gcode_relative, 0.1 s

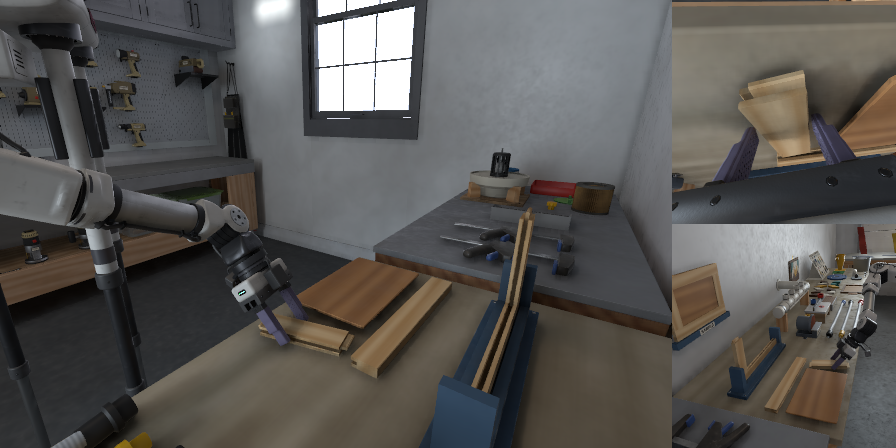R 581 474 820, 46 36 -81, -62 79 0, 63. Base. Camera 1089 276 1188, -83 48 -30, 50 87 0

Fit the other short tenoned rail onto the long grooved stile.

G91 G1 X0.0 Y0.0 Z0.0 A0.0 B0.0 C0.0 S22.9
